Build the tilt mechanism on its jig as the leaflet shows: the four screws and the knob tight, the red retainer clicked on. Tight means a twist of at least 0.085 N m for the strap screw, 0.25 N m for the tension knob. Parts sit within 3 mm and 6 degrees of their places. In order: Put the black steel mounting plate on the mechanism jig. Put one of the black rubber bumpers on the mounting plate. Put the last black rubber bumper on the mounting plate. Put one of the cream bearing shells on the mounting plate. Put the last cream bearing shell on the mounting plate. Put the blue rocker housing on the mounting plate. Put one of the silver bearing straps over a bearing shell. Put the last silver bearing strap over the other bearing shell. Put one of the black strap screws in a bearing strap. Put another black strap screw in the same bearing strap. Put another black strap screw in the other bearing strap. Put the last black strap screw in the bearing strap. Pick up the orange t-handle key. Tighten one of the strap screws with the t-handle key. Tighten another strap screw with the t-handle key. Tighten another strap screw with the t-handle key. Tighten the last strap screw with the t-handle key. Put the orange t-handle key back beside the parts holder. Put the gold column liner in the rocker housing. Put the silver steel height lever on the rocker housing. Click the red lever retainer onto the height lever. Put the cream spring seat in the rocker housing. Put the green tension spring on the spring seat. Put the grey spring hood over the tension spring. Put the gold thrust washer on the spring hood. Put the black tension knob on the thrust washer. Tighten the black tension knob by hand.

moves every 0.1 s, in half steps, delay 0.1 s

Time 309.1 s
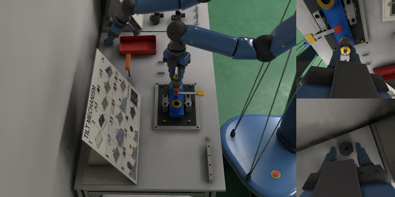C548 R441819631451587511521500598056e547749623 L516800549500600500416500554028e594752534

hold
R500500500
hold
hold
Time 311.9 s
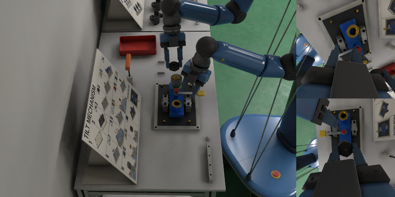C548 R516788549506587451401500488039e580767609 L526798526476597501418479554037e617766524

R506514494500496500500
R502508500
hold
R500500500
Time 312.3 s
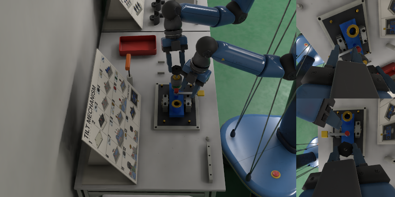C548 R516790548507587451401500487039e580767609 L526798526476597501418479554037e617766524

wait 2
R500500500 L500500500
L500502500
R500500500e504494502 Le504494500
Re506484502 Le506484500
Re510474504 Le508474500
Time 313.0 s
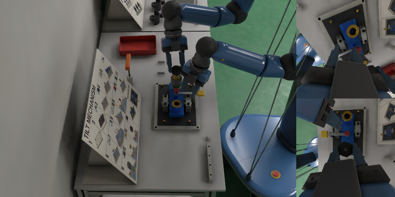C548 R516790548507587451401500487039e581765609 L526798526476597501418479554037e617764524

Re510470504 Le510470500
Re510468504 Le510468500
Re510470504 Le508468500
Re508472504 L500498500e508472500
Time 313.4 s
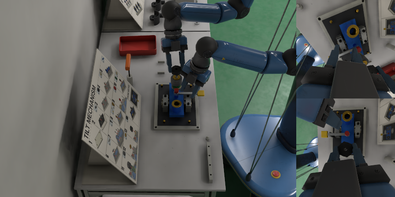C548 R516790548507587451401500487039e583758610 L526798526476597501418479554037e619757524

Re506478502 Le506478500
R500498500e504484502 Le504484500
hold
hold
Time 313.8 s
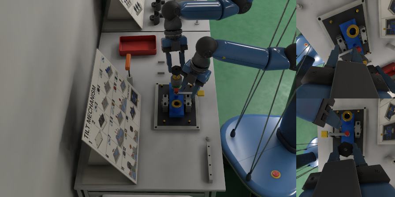C548 R516790548507587451401500487039e583755610 L526798526476597501418479554037e620753524

hold
hold
R502500502 L503486486498504500500
R502504504 L503476466498510500500
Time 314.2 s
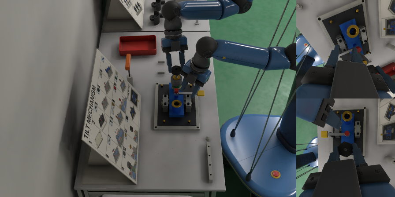C548 R516791548507587451401500487039e584755610 L527797525476597501419479555037e620754523

R502506502 L507480436496518500500
R502510500 L510490410492528500500
R502512498 L510496394490536500500
R500514498 L511498388490540500500
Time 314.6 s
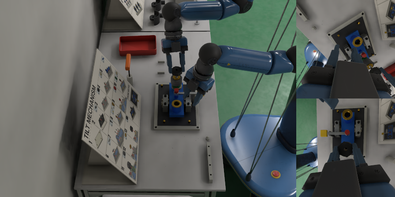C548 R517793548507587451401500487039e584755611 L528794507476597501432483571037e620753518

R500514500 L511500390490538502500
R500512502 L510500402492532502500
L509498430494522500500
L506498456494512500500
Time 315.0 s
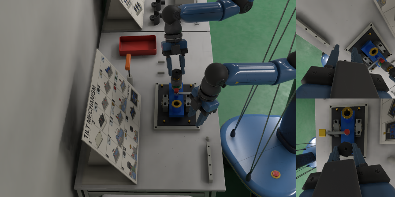C548 R517795548507587451401500487039e585755611 L530794486476597502451486586037e619752511

L503500480
L500498496500502500500
hold
hold
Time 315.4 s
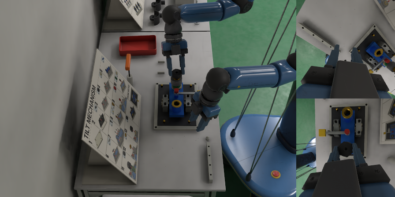C548 R517795548507587451401500487039e585755611 L531794483476597501454487588037e618752510

R500500500500524500500
R500500500500550500500
R500500500500558500500
R500500500500556500500
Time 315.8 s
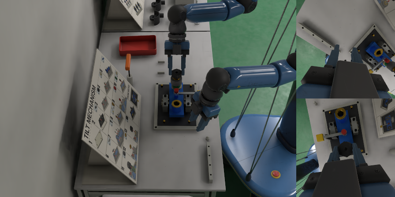C548 R516795548492587451401500517039e591757613 L531794483476597501454487588037e618752510

R500500500500556500500
R500500500500556500500 L500500500
R500500500500556500500
R500500500500556500500
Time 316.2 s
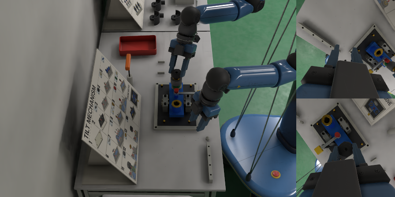C548 R516795548472587459418500557039e599758615 L531794483476597501453487588037e618752510

R500500500500556500500
R500500502500556500500
R500500502500556500500
R500500502500552500517
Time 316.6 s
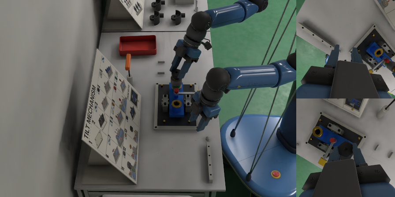C548 R516795549457587475450500586039e601758615 L531794483476597501453487588037e618752510

R500500500500532500500
hold
hold
hold
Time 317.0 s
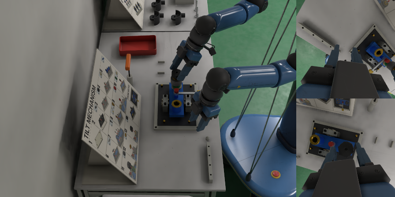C548 R516795549454587481462500593056e600758614 L531794483476597501453487588037e618752510

R500500500500488498500
R500500500502470496500
R500500500504446492500
R500500500508424488500
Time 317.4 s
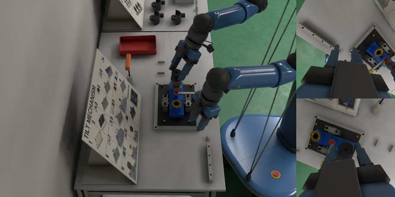C548 R516796548462589473442500581056e599758614 L531794483476597501453487588037e618752510

R500500502510410490500
R500498500512402493500
R500500500516402495500
R500498500516402497500
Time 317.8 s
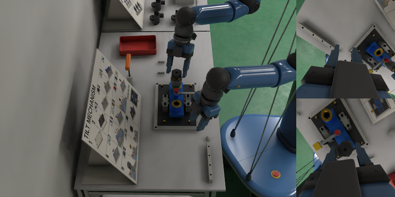C548 R516796549488593465405500532056e592757611 L531794483476597501453487588037e618752510

R502498500516402499500
R502498500516402503500
R502498500516402507500
R502498502514402511500
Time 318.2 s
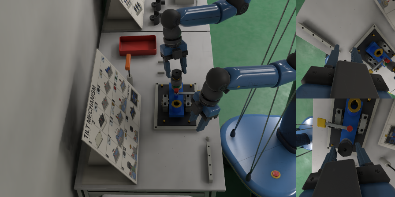C548 R516796549511597477409500458056e579752604 L531794483476597501453487588037e618752510

R502500500511402512500
R502500500511402512500
R500498500507402514500
R500498500503402516500
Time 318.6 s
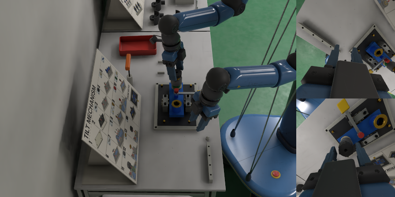C548 R516796549511599496472500404056e574749597 L531794483476597501453487588037e618752510

R502500500501406516500
R502500502499416514500
R500502502497438512500
R500506500498460508500
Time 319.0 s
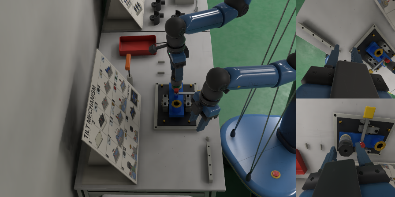C548 R517796549501600500533500406056e578750598 L531794483476597501453487588037e618752510

R500506500500480502500
hold
hold
hold
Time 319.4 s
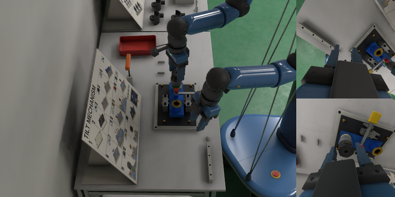C548 R517797549500600500541500409056e578751598 L531794483476597501453487588037e618752510

R500498500500502500473
hold
hold
hold
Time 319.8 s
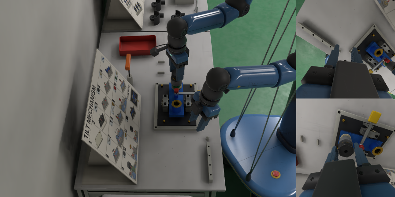C548 R517796549500600500541500409039e578750598 L531794483476597501453487588037e618752510

hold
hold
R502500500500506500500
R502500500500546500500
R502500500500588500500
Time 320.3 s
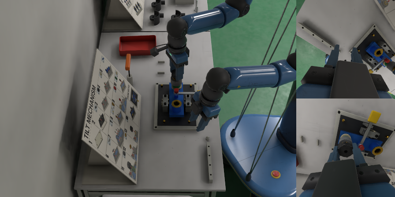C548 R517796549500600500534500406039e578750598 L531794483476597501453487588037e618752510

R502502500500604500500
R502502500500606500500
R502502500500608500500
R502502500500608500500
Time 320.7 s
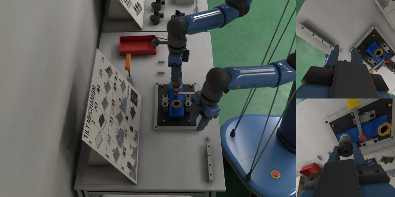C548 R517796549500600500467500406039e578750598 L531794483476597501453487588037e618752510

R502502500500608500500
R502502500500608500500
R502502500500608500500
R502502500500608500500
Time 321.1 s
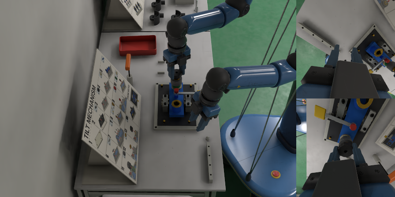C548 R517796549500600500408500461039e578751598 L531794483476597501453487588037e618752510

R502502500500608500500
R502502500500608500500
R502502500500608500500
R502502500498608500500
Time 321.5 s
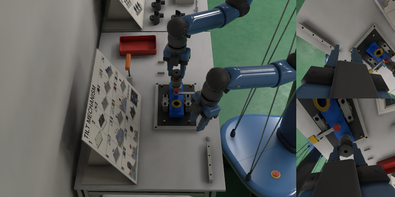C548 R517797549500600500414500551039e578751598 L531794483476597501453487588037e618752510

R500502500498608500500
R500502500500608500500
R500502500500608500500
R500502500498606500500
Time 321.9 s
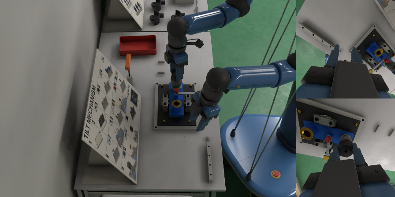C548 R517797549500600500480500598039e578751598 L531794483476597501453487588037e618752510

R500502500498608500500
R500502500500608500500
R500502500500608500500
R500502500498608500500
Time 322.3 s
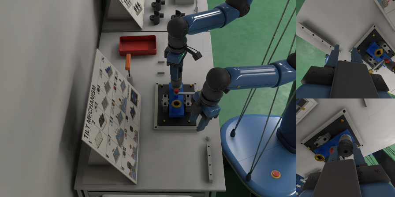C548 R517797549500600500549500587039e578751598 L531794483476597501453487588037e618752510

R500502500498608500500
R500502500498608500500
R500502500498608500500
R500502500500608500500
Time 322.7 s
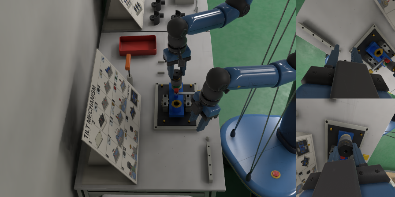C548 R517797549500600500599500512039e578751598 L531794483476597501453487588037e618752510

R500502500500608500500
R500502500498600500500
R500502500500562500500
hold
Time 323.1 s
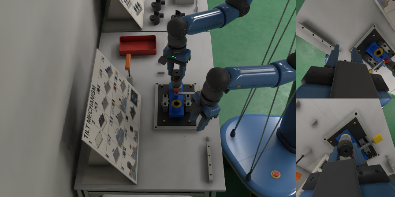C548 R517797549500600500580500440039e578750598 L531794483476597501453487588037e618752510

hold
hold
R500500500500500500514
R500500500500500500511
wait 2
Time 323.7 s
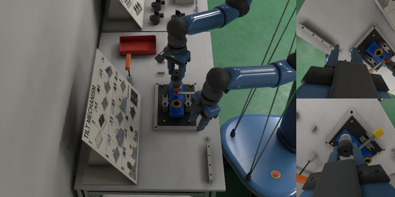C548 R517797549500600500578500437040e578750598 L531794483476597501453487588037e618752510

hold
hold
R502500500500474500500
R502500500500426500500
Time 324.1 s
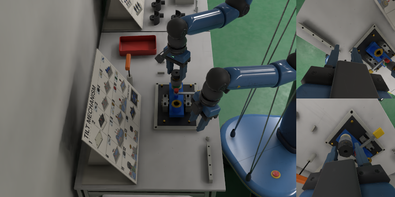C548 R517797549500600500583500444050e578751598 L531794483476597501453487588037e618752510

R500500500500396502500
R500500500498388502500
R500498500500386500500
R500498500500384500500
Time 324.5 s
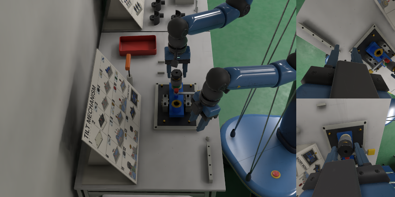C548 R517797549499600500597501524050e579751598 L531794483476597501453487588037e618752510

R500500500500386500500
R500500500500386500500
R500500500500386500500
R500500500500386500500
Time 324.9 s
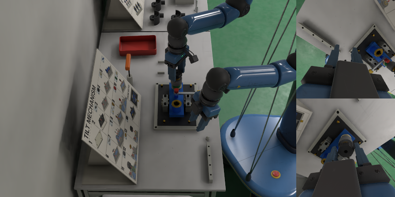C548 R517797549500600499543501590050e579751598 L531794483476597501453487588037e618752510

R500498500500386502500
R500498500500386502500
R502500500502386500500
R502500500502386500500
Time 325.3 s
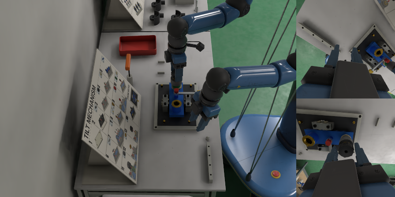C548 R517797549500600499458500591050e579751598 L531794483476597501453487588037e618752510

R500500500500384500500
R500500502500386500500
R500498502500386500500
R500498500500386502500
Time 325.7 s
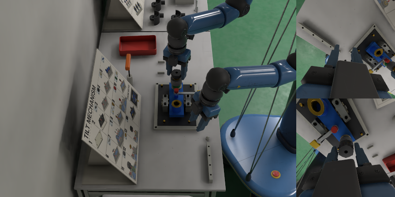C548 R517797549500600499403501526050e578751598 L531794483476597501453487588037e618752510

R500500500500386502500
R502500500500386500500
R500500500500386500500
R500498500500386500500
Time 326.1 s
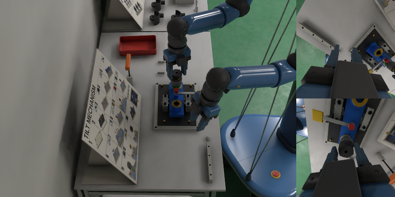C548 R517797549500600499413500451050e578751598 L531794483476597501453487588037e618752510

R500498500500384502500
R500500500500386502500
R502500502500412500479
R500500500500458500500
